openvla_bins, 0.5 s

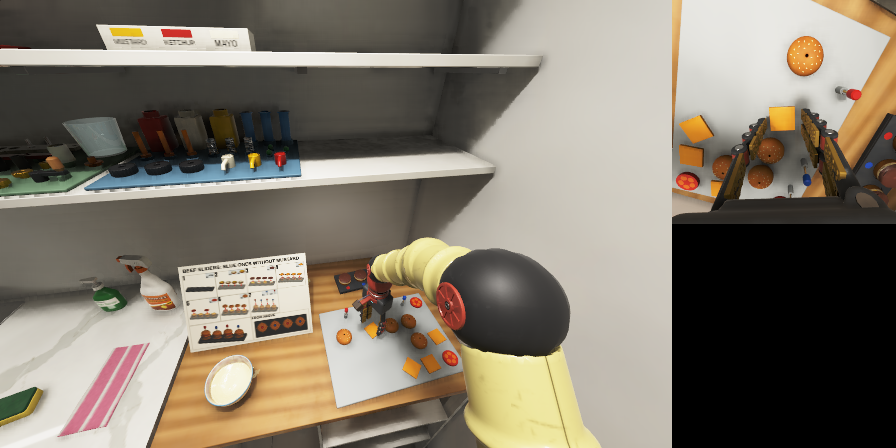R 132 357 806, 0 82 57, -58 -47 67, 56. Base. Camera 807, 0 -82 -57

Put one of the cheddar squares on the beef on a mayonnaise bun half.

132 145 139 128 128 128 109 128 128 128
